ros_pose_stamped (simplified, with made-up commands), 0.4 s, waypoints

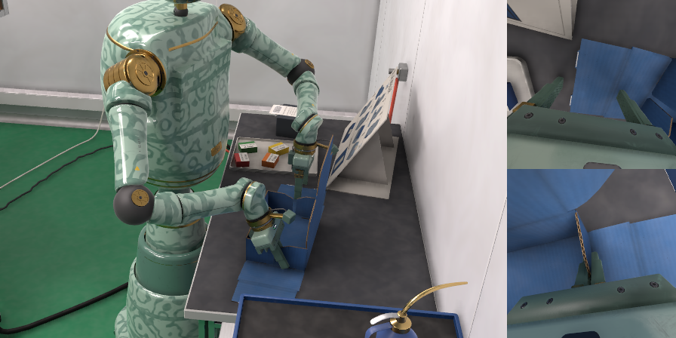R 455 -205 869, 47 8 -88, 18 -98 1, 2. L 359 145 870, 2 -10 -99, 19 -98 10, 100. Base. Camera 920 -1425 1912, -36 78 -51, 90 43 3
right_pose: {position: {x: 0.4547, y: -0.2054, z: 0.8688}, orientation: {x: -0.965, y: -0.089, z: -0.248, w: 0.020}}
right_gripper: {position: 0.0024}
left_pose: {position: {x: 0.3590, y: 0.1451, z: 0.8700}, orientation: {x: 0.994, y: 0.097, z: 0.006, w: 0.052}}
left_gripper: {position: 0.0996}
base: {forward: 0.0000, left: 0.0000, turn_left: 0.000}

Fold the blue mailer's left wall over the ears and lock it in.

right_pose: {position: {x: 0.4534, y: -0.2075, z: 0.8604}, orientation: {x: -0.964, y: -0.086, z: -0.253, w: 0.014}}
right_gripper: {position: 0.0001}
left_pose: {position: {x: 0.3592, y: 0.1451, z: 0.8637}, orientation: {x: 0.994, y: 0.097, z: 0.007, w: 0.052}}
base: {forward: 0.0000, left: -0.0002, turn_left: -0.001}
